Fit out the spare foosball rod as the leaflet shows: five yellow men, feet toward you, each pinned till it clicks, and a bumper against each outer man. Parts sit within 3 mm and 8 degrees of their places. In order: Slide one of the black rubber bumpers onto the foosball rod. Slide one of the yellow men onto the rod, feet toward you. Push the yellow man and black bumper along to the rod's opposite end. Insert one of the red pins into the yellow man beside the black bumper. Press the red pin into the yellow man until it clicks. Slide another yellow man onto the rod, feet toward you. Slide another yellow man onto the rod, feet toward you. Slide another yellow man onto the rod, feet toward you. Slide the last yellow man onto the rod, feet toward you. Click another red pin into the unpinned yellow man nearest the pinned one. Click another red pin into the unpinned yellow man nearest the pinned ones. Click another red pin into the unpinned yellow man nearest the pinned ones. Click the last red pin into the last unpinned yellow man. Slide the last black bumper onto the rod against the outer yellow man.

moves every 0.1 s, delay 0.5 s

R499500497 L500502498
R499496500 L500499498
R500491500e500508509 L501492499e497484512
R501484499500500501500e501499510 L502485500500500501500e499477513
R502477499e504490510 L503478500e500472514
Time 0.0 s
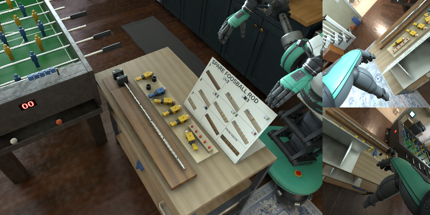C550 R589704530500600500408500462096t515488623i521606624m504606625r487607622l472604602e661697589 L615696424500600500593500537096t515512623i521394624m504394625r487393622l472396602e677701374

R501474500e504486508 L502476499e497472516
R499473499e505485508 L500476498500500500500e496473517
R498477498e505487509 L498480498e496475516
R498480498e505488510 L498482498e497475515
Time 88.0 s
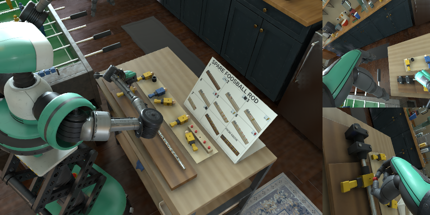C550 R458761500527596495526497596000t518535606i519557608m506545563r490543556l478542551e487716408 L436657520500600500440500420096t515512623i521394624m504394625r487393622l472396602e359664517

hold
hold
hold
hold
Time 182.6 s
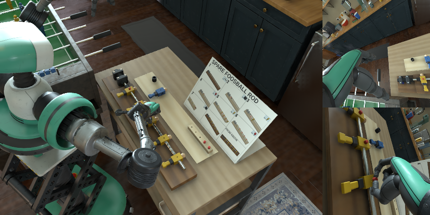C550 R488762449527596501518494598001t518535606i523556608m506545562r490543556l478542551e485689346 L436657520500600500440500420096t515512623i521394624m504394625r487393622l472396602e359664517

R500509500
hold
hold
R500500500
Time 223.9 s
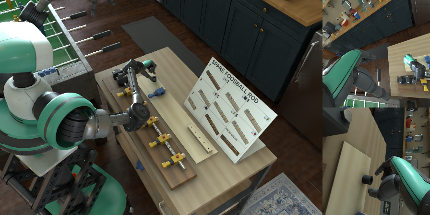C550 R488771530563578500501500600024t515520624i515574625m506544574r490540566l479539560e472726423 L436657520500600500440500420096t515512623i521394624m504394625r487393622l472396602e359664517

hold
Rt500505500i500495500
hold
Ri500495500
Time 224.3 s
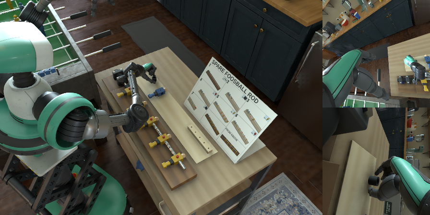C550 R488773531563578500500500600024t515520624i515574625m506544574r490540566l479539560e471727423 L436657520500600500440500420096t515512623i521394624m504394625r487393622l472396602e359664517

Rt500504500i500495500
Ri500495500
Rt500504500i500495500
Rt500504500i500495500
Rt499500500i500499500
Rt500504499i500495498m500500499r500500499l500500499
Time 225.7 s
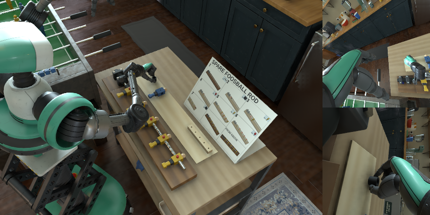C550 R488773531563578500500500600011t515527624i515563625m506544571r490540563l479539557e471727423 L436657520500600500440500420096t515512623i521394624m504394625r487393622l472396602e359664517

R502475498500500501500
R501464495500501502500m500500497l500501498e512487497
R505463483500503505500
R511471466500507510500m500501498r499501499
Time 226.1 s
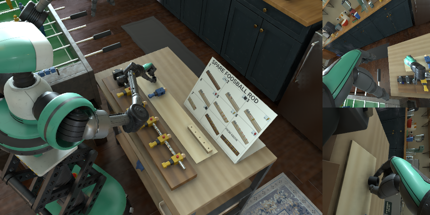C550 R488772530563578500500500600011t515528624i515563625m506544568r490540560l479539554e471727423 L436657520500600500440500420096t515512623i521394624m504394625r487393622l472396602e359664517

R516483452500510515500
R519494443501511517500m500501499r500501499l500501499
R520499438502512518500
R520499436503513519500
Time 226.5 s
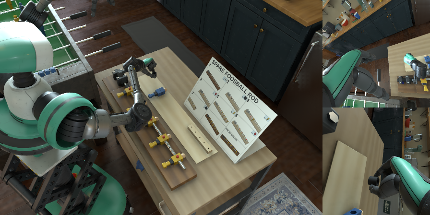C550 R489759527560580499502499600011t515528624i515563625m507544564r490541558l479540552e476723420 L436657520500600500440500420096t515512623i521394624m504394625r487393622l472396602e359664517

R520499436503513519500r499501499l500501500e514490437
R520500435504513518500
R520500435505513518500
R520501435506512518500
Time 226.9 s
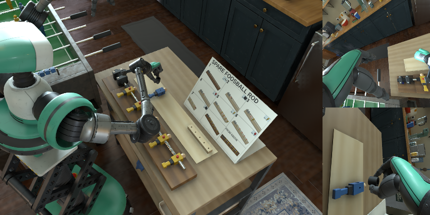C550 R496755504540592494517499598012t515528624i515563625m507545563r490542556l478541551e485724400 L436657520500600500440500420096t515512623i521394624m504394625r487393622l472396602e359664517

R519502436507512517500
R517502438507512517500
R514501441507511517500
R514499442508511516500e482411471
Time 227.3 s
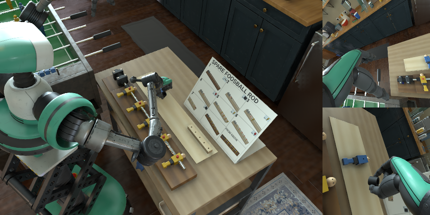C550 R503755477513599496536499593012t515528624i515563625m507545563r489543556l478542551e489717371 L436657520500600500440500420096t515512623i521394624m504394625r487393622l472396602e359664517

R517497443509512514500e476437477
R520497444509512512500e473470474
R518501445509511512500e474492473
R517502442510511512500e472505470
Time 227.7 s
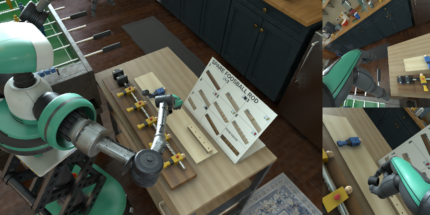C550 R509756451489599507551500586012t515528624i515563625m507545563r489543556l478542551e486687346 L436657519500600500440500420096t515512623i521394624m504394625r487393622l472396602e359664517

R517502437511511513500
R516501435513512513500
R516500436514512512500e470526475
R516501436514512512500e471536478
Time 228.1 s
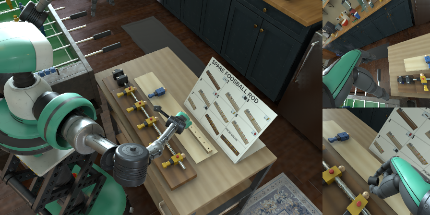C550 R515756428473594523564500577012t515528624i515563625m507545563r489543556l478542551e475670335 L436657520500600500440500420096t515512623i521394624m504394625r487393622l472396602e359664517

R515504437514511512500e473543483
R511511447513510510500e481542491
R507519463510508507500e487538497
R504521480506505504500e493533501 Le500499500
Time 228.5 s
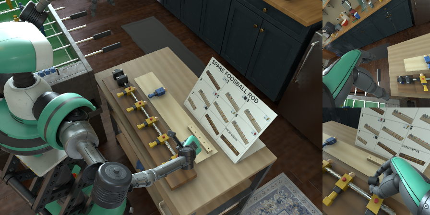C550 R523755401463581545577499564012t515528624i515563625m507545563r489543556l478542551e461677323 L436657520500600500440500420096t515512623i521394624m504394625r487393622l472396602e359664517

R501519495e497523503
R499514500e500515503
R500505501500500500500e499504501
hold
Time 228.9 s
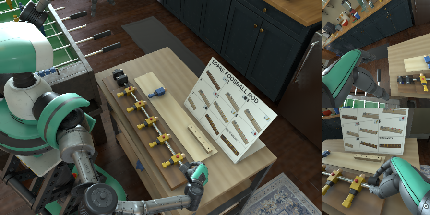C550 R527760379461565565586500551012t515528624i515563625m507545563r489543556l478542551e452695318 L436657519500600500440500420096t515512623i521394624m504394625r487393622l472396602e359665517

hold
hold
hold
hold
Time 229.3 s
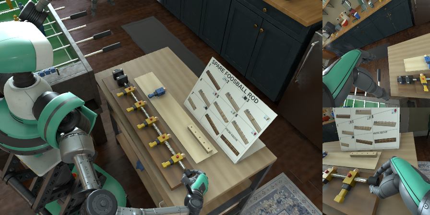C550 R528765378461563567587500550012t515528624i515563625m507545563r489543556l478542551e452702319 L436656520501600500440501420096t515512623i521394624m504394625r487393622l472396602e359664517

R499501502501500500500
R497503504e495508500
R497503505501501501500e493510500
R497502505e494507500
R497501505e496505500
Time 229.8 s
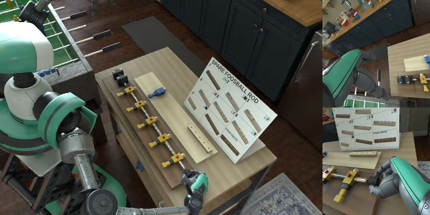C550 R528765378461563567587500550012t515528624i515563625m507545563r489543556l478542551e452702319 L436657520500600500440500420096t515512623i521394624m504394625r487393622l472396602e359664517

R497501504e497505500
R498500503e496505500
R499499502e497507501
R498499502e497503500
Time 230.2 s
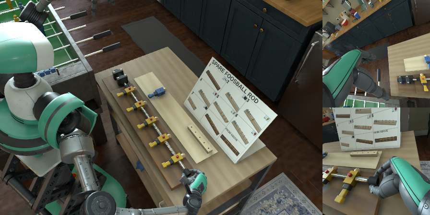C550 R527766380461562568587500549012t515528624i515563625m507545563r489543556l478542551e450705319 L436657520500600500440500420096t515512623i521394624m504394625r487393622l472396602e359664517

R498499502
R498499504
R497500505
R497500505
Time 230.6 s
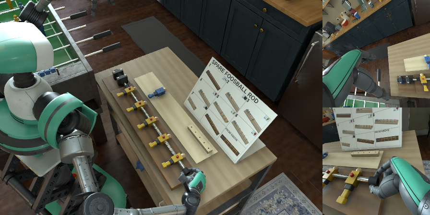C550 R526767381461562568587500549012t515528624i515563625m507545563r489543556l478542551e449708319 L436657520500600500440500420096t515512623i521394624m504394625r487393622l472396602e359664517

R497499505
R497499505
R497499505
R497499505
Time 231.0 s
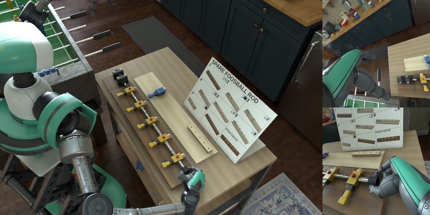C550 R525767383461562568587500549012t515528624i515563625m507545563r489543556l478542551e448708319 L436657520500600500440500420096t515512623i521394624m504394625r487393622l472396602e359664517

R497498505
R497499505
R497499505
R497499505
